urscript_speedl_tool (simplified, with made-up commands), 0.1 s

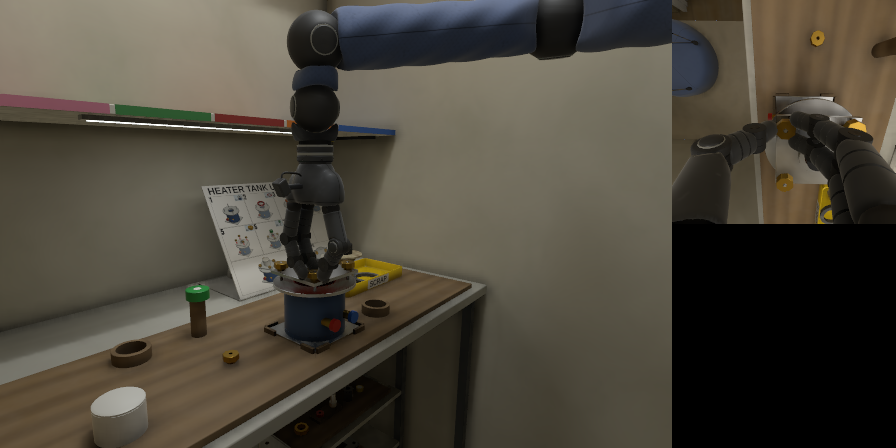R -34 189 654, 0 100 0, -71 0 70, 13, tips 0 -20 176, 15 16 178, -15 17 178. Base. Camera 344, 0 17 99, 100 -1 0

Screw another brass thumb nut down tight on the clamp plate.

speedl(in_tool([-0.008, 0.000, -0.010, -0.05, 0.06, -0.11]), a=5)
rq_move(255)
set_thumb([0.000, -0.060, 0.020])
set_index([0.000, 0.040, 0.010])
set_middle([0.000, 0.040, 0.010])
set_base([0.000, 0.000, 0.00])
